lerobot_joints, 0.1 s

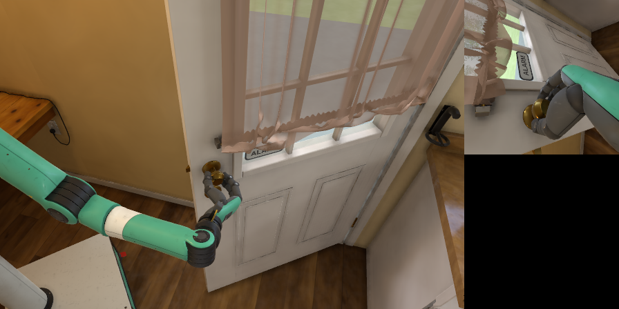R joints 49 42 50 71 -98 28, 679 -294 1058, 15 99 1, 82 -12 -55, 41, tips 23 27 153, 31 89 154, 5 89 154. Camera 419 -849 1807, 34 60 -72, 87 -49 1
{"j1.pos": 48.5, "j2.pos": 42.1, "j3.pos": 50.3, "j4.pos": 71.0, "j5.pos": -98.0, "j6.pos": 27.9, "grip.pos": 35, "thumb_x.pos": 22.8, "thumb_y.pos": 27.0, "thumb_z.pos": 152.8, "index_x.pos": 31.0, "index_y.pos": 88.5, "index_z.pos": 154.2, "middle_x.pos": 5.2, "middle_y.pos": 89.0, "middle_z.pos": 154.0}

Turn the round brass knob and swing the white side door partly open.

{"j1.pos": 49.0, "j2.pos": 45.0, "j3.pos": 45.3, "j4.pos": 70.0, "j5.pos": -98.9, "j6.pos": 25.7, "grip.pos": 22, "thumb_x.pos": 27.9, "thumb_y.pos": 61.0, "thumb_z.pos": 142.5, "index_x.pos": 29.3, "index_y.pos": 65.7, "index_z.pos": 148.0, "middle_x.pos": 6.4, "middle_y.pos": 76.2, "middle_z.pos": 150.0}
